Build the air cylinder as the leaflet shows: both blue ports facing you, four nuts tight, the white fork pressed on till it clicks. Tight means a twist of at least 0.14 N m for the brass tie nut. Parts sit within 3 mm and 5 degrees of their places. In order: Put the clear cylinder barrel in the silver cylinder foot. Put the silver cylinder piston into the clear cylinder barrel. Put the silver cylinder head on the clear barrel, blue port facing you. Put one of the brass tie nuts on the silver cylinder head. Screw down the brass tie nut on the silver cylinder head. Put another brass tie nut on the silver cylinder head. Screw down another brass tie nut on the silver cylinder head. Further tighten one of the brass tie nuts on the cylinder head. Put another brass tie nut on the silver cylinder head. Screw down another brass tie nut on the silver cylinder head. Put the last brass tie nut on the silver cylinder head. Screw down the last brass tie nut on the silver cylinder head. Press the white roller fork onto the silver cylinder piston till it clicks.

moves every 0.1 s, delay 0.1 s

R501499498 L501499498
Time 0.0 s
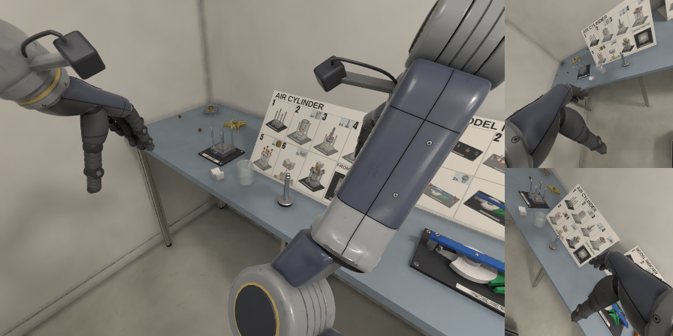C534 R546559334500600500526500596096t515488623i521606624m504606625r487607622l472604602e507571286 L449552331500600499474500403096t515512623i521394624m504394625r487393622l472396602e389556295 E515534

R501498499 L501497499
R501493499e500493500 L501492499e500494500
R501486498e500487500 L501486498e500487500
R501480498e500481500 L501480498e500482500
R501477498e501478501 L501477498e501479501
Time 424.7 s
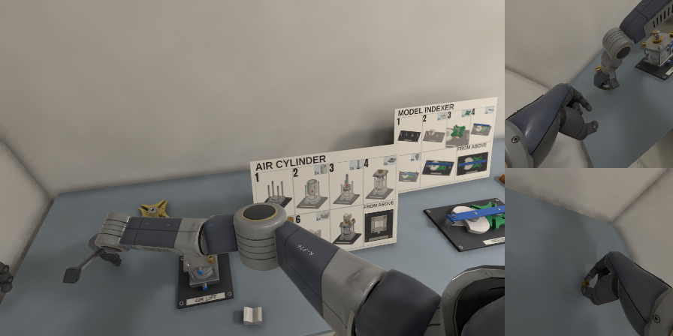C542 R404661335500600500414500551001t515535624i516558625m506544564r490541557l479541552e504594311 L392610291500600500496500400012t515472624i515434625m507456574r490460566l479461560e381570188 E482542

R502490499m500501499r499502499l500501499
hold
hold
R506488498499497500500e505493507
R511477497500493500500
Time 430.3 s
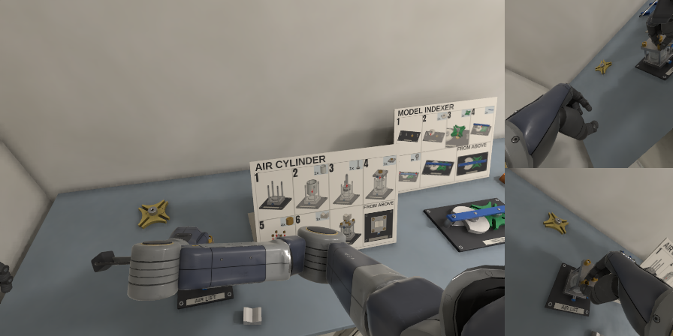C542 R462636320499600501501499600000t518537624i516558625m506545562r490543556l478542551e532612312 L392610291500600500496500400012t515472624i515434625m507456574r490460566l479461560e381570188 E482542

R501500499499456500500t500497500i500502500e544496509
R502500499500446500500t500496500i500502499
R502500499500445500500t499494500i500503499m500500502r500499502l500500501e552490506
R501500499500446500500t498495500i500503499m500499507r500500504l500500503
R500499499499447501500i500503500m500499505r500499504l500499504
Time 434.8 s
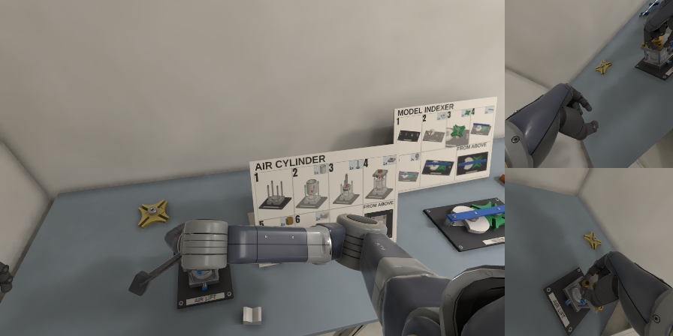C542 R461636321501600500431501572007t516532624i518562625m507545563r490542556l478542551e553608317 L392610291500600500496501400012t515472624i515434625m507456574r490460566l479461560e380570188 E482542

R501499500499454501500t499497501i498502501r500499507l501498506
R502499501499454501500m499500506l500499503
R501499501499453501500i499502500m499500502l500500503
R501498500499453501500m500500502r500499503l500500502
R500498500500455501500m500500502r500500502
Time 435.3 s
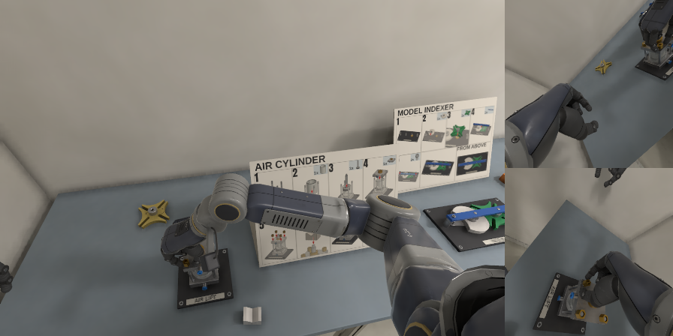C542 R461636321501600500400501492011t515529625i516564626m506543571r490541563l478540556e563598321 L392610291500600501496501400012t515472624i515434625m507456574r490460566l479461560e380570188 E482542

R500498499500470501500r500500502
R501499499500488501500m500500502l501500501
Rm500500502r500500501
hold
R501499500500500500500l500499501
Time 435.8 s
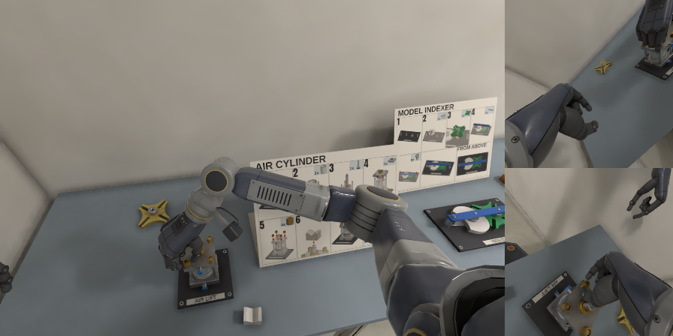C542 R461636321499600500414500450011t515528625i516565625m506543573r490540566l479540559e558596323 L392611291500600500496500400012t515472624i515434625m507456574r490460566l479461560e381570188 E482542

hold
Rt500506500i500496500
R501500499
R502500499500501500500t500506500
R502500499500502500500i500496500
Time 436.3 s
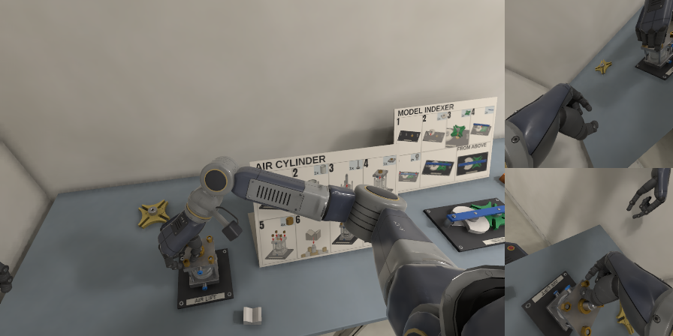C542 R461636321500600500414500450006t515532625i516563625m506543574r490540566l478539560e557596324 L392611291500600500496500400012t515472624i515434625m507456574r490460566l479461560e380570188 E482542

R501500499500507500500t500502499i500499500
R501500499500518500500t501511496i501491497m500500499r500500499l501500499
R501499498500530500500t502520492i503482493m500500497r500500497l501500497e514511491
R501499498500540500500t503526489i504477489e511519486
R501499498500546500500t504527488i505475488m500500497r500500497
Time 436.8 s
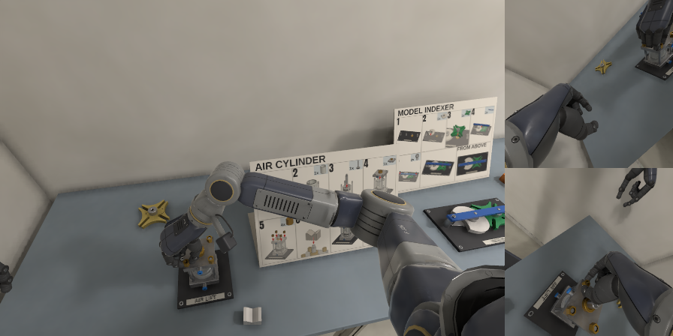C542 R461636321500600500403500474000t514536624i516559625m506543573r490540565l479539559e561598321 L392611291500600500496500400012t515472624i515434625m507456574r490460566l479461560e380570188 E482542

R500499498500549500500m500500497r500500497l501500497
R500499498500549500500t507527488i502475488m500500497
R500499500501550500500m500500497r500500497
R501499500501552500500t508526489i504477490m500500497r500500497l500500498
R501499500501552500500t507525490i504479491m500500497l500500498e455505500
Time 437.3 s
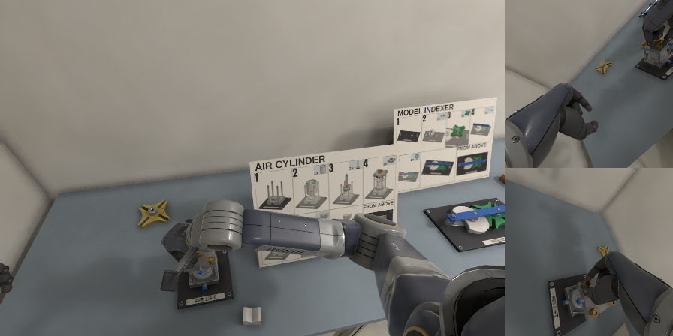C542 R461636321500600499420501560000t512537624i516558624m506543568r490540561l479539555e557609316 L392611291500600500496500400012t515472624i515434625m507456574r490460566l479461560e380570188 E482542

R501499500501550499500t507523490i504480491m500500497r500501497l500501498
R501499500501544499500t506521492i502481492m500500497e454500497
R501499499500537500500t506520492i501483493m500501498l500501499
R500499500500523500500m500501498r499501499l500501499
Rt508519493i502484494
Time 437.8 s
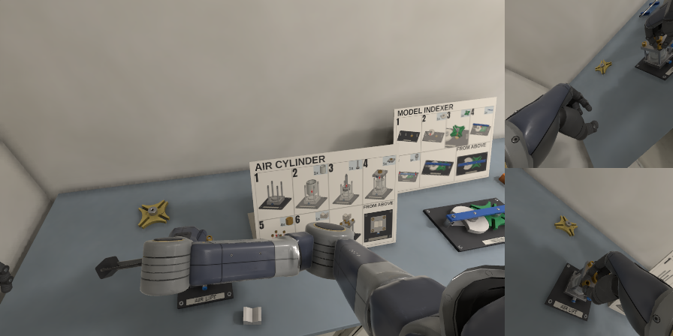C542 R461636321499600500497500600000t514537624i517558625m507544564r490541557l479540552e533611313 L392611291500600500496500400012t515472624i515434625m507456574r490460566l479461560e381570188 E482542

Rt507518493i501485494m500501499r500501499l500501499
Rr500502499
Rt505517494i501486494
R501499499
Rt501510497i501492497
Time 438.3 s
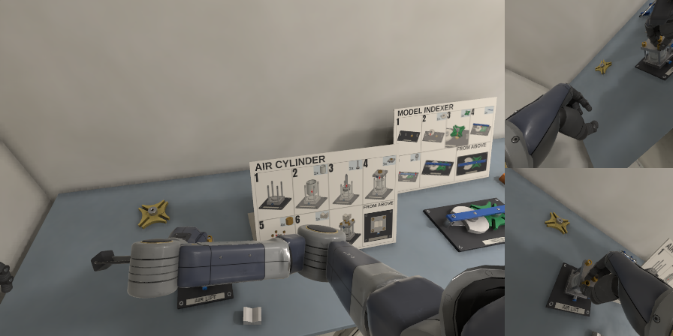C542 R461636321499600500500500600001t517536624i516559625m507545562r490543556l478541551e532611313 L392611291500600500496500400012t515472624i515434625m507456574r490460566l479461560e380570188 E482542

Rt500501500i500499500r500499500
R501499500500491500500t500498500i500501500
R501499500500473500500t500497500i500502500e526496508
R501500499500459500500t500497500i500503500
R502500499500454500500i500503500e546494507
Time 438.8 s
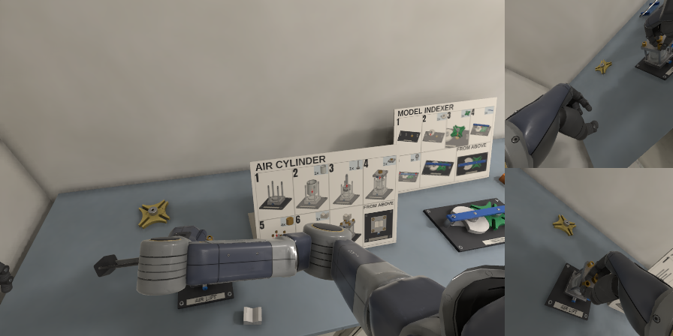C542 R461636321500600500482500598004t517534624i516561625m507545562r490542556l478541551e538611315 L392611291500600501496501400012t515472624i515434625m507456574r490460566l479461560e381570189 E482542

R502499499500453500500i500501500
R502499499500453501500t500497500m500500502r500500502l500499501e541488505
R501499499500453501500t499497500i499500500m500499505r500499504l501498502
R501499500500453501500i499501500m500499504r500499503l500498505
R501499500499453501500t499499500m500499507r500499506
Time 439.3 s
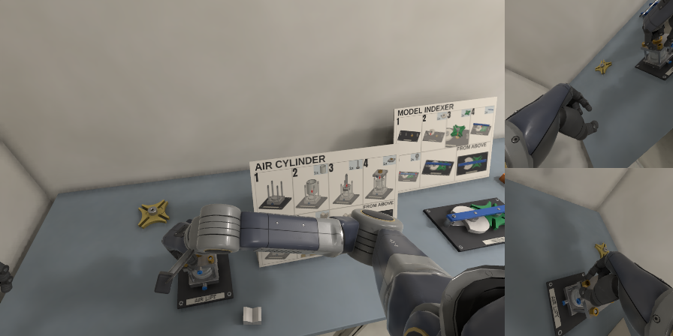C542 R461636321501600500413500549009t517530624i516563625m507545564r490542558l478540552e559605318 L392610291500600501496501400012t515472624i515434625m507456574r490460566l479461560e380570188 E482542

R501499500499453500500i500501500m500500504l500500503
R501499500499453501500m500500504r500500504l501500502
R501499499499453501500m500500502r500500502l501500502
R501499499500462501500m500500502r500500502
R500498499500480501500m499500502r500500502l500500502
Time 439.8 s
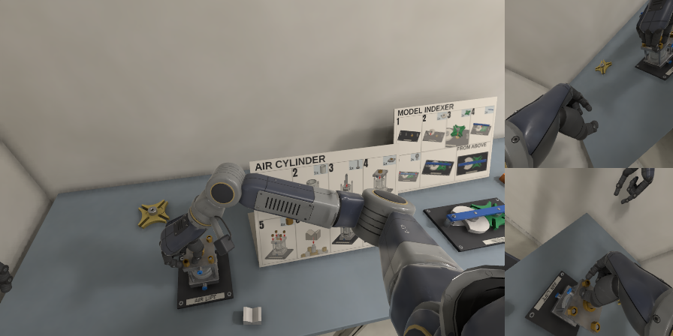C542 R461636321501600500407501464010t516529624i515565625m507544571r490541564l479539557e559597323 L392610291500600500496500400012t515472624i515434625m507456574r490460566l479461560e380570188 E482542

Rt499500500m499500502l500500502
Rm500500502
Rm500500502
hold
Rt500504500i500498500
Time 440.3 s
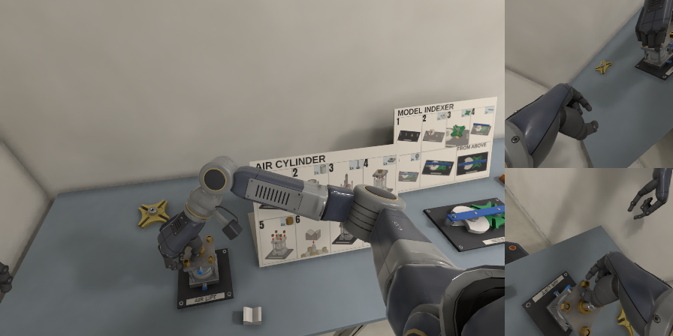C542 R461636321500600500414500448010t515529624i515565625m506543574r490541566l479539559e556596324 L392610291500600501496501400012t515472624i515434625m507456574r490460566l479461560e380570188 E482542

Rt500505500i500497500
R501500499500501500500t500505500
R502500499500502500500t500504500i500496500
R502500499500504500500t500500499
R501500499500513500500t500499500i500496501
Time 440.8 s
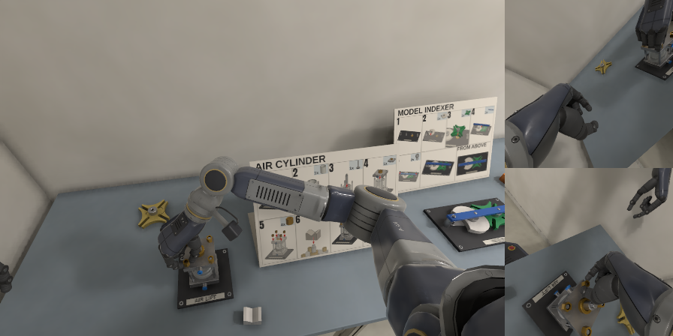C542 R461636321500600500413500451003t515534625i516561625m506543574r490541566l479539559e557596323 L392610291500600500496500400012t515472624i515434625m507456574r490460566l479461560e380570188 E482542

R501500499500525500500t501507498i501495498m500500499
R502499499500536500500t502518494i503485494m500500497r500500497l500500498e514515488
R501499499500543500500t503527490i504478489l501500497
R501499498500547500500t503523491i503480491m500500497
R500499498501548501500t504524490i502478490m500500497r500500497l501501497
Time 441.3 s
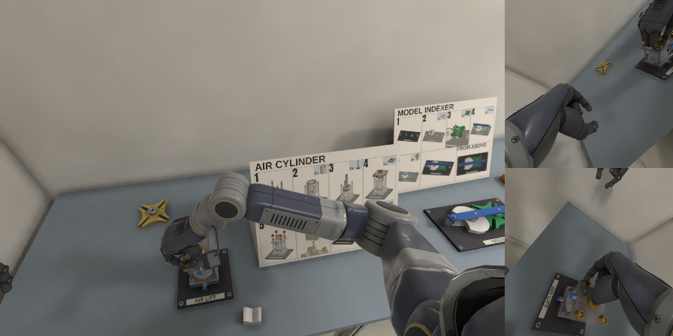C542 R461636321501600500400501508000t514537624i520558625m506544572r490541563l479539557e562601319 L392610291500600500496500400012t515472624i515434625m507456574r490460566l479461560e380570188 E482542

R500499498501550500500t507523490m500500497
R500498500500552500500t507523491i504479491m500500497r500500497l500500498
R501499500500553500500t507521491i504480491m500500497r500500497l500500498e458511497
R501499500501551500500t506521492i503482492m500500497l500500498e453503500
R501499500501547500500t505519493i501483493m500500497r500501497l500501498
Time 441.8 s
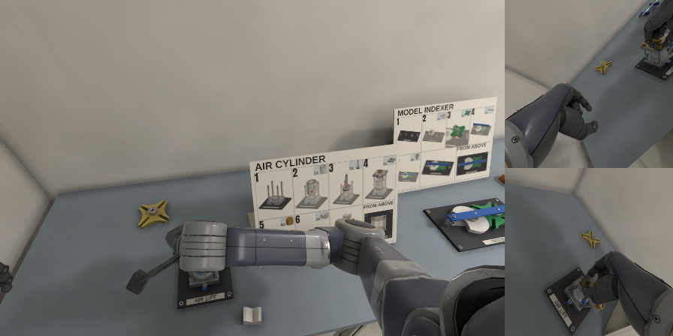C542 R461636321500600499449500586000t514537624i519559625m506544567r490540560l479540554e550610315 L392610291500600500496500400012t515472624i515434625m507456574r490460566l479461560e380570188 E482542

R501499500500542499500m500500497l500501498
R501499500500531499500e467499496
R501499499501515499500t504519493i503484494m500501498r499501498l500501499
Rt504518493
R502499500500500500500r499501499
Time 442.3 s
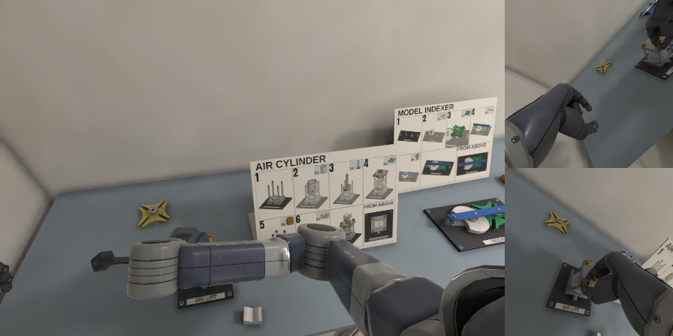C542 R461636321500600500501500600000t515537624i516559625m506544564r490542557l478541551e532611313 L392610291500600500496500400012t515472624i515434625m507456574r490460566l479461560e381570188 E482542

Rt503517493r500501499
Ri502484494
Rt501510497i501491497
R501499500500499500500t500501500i500499500r500499500
R501499500500489500500t500499500i500501500
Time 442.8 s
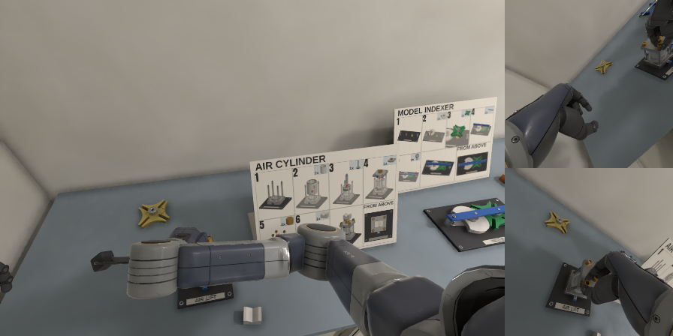C542 R461636321500600500501500600001t516536624i516559625m506545563r490543556l478541551e532611313 L392610291500600500496500400012t515472624i515434625m507456574r490460566l479461560e381570188 E482542

R501499500500469500500t500498500i500503500
R502500499500454500500t500497500i500504500e546495508
R502500499500449500500
R502499499500448500500i500501500e549489506
R501499499499447501500i500499500
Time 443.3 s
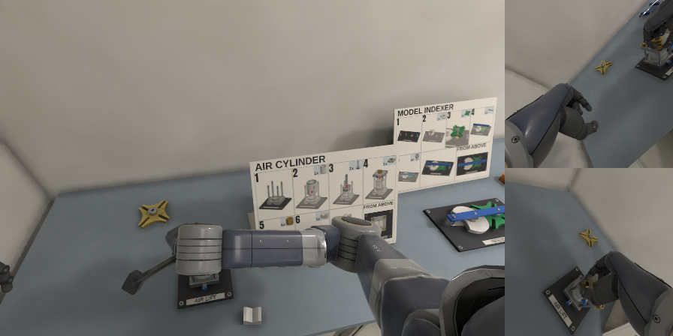C542 R461636321501600500437500577008t516532624i516564625m506545563r490542556l478541551e549609316 L392611291500600501496501400012t515472624i515434625m507456574r490460566l479461560e380570188 E482542

R501499499499448501500t500498500i500499500m500500502r500500503l500499502
R501499499500451501500t500497500i500501500m500500504r500499504l500498505
R501499499500453501500i499501500m500499504r500499507l500499504
R501499500499454501500i499501500m500499507
R501499500499456501500i499501500m500499506r500500504l501499503
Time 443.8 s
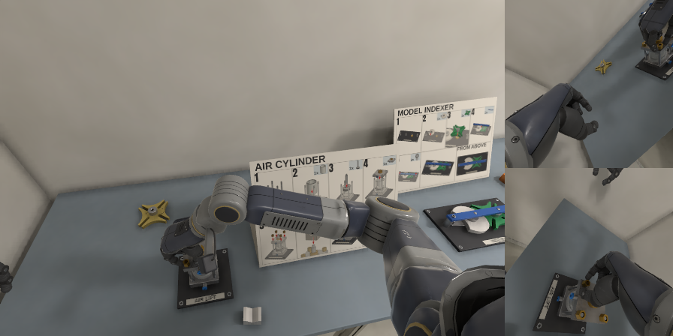C542 R461636321501600501400501495010t515529624i516564625m506544567r490540562l478540555e563600320 L392610291500600501496501400012t515472624i515434625m507456574r490460566l479461560e380570188 E482542

R501499499499470501500m500501504r500500502
R500498498499487501500m500500502r500500502l501499503
Rm500500502r500500502
Rm500500502
R502500500t500503500i500498500m500500502l500500501
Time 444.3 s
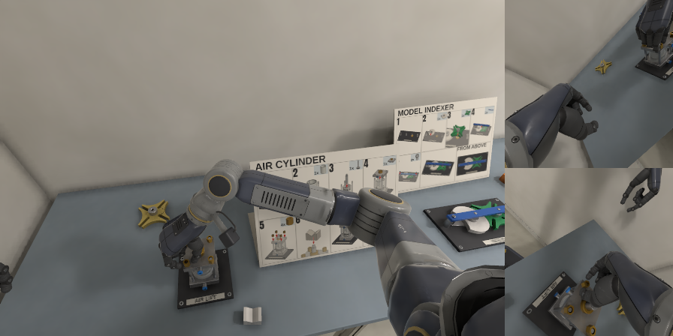C542 R461636321500600500408500460010t515529624i515565625m507543573r490540566l479539559e559597323 L392611291500600500496501400012t515472624i515434625m507456574r490460566l479461560e381570188 E482542

Rt499505500i500496500
R501500500500501500500
R501500499500502500500t500505500i501495500
R501500499500503500500t500501500i500498500
R501499499500512500500t502512496i502489496m500500498r500500498l500501499e507499499
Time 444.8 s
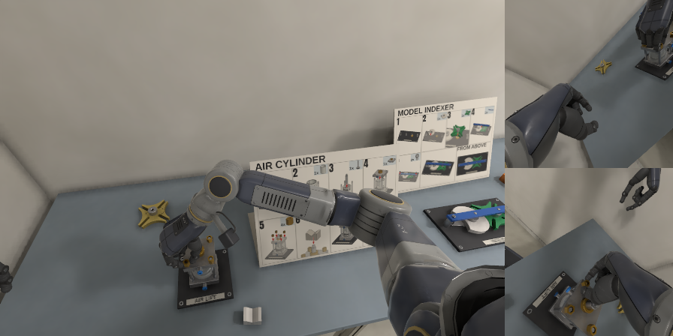C542 R461636321500600500407500462003t515534625i516561625m507543574r490540566l479539559e559597322 L392611291500600500496500400012t515472624i515434625m507456574r490460566l479461560e380570188 E482542

R501500498500524500500t503523491i504478491m500500497r500500497l501500497
R502500498500535500500t504527488i505475488e509516488
R501499497500543500500m500500497r500500497l501501497e502524485
R500499498500547500500t505526489i503475489m500500497r500500497l501500497
R500499499501549500500i505476489m500500497
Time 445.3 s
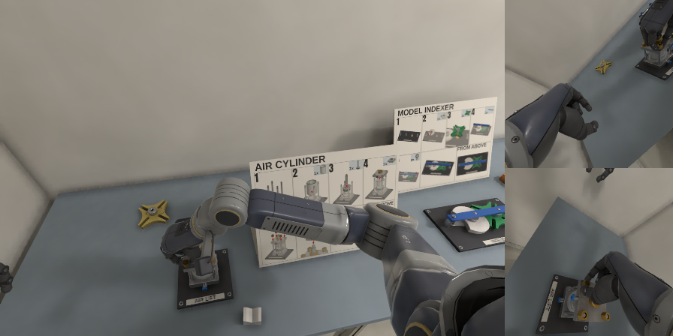C542 R461636321500600499402500520000t513537623i516558624m507544571r490540562l479540556e563603318 L392611291500600500496500400012t515472624i515434625m507456574r490460566l479461560e380570188 E482542

R500499499501550500500t505524490i504477490m500500497r500500497l500500498
R501499499500552500500t505522491i504479491m500500497l500500498
R501500499500552500500t505520492i503482492m500500497r500501497e455505500
R500500499501550499500t505518493i502484493m500500497l500501498
R501499499501545499500t505517494i503485494m500500497r500501498e453500497
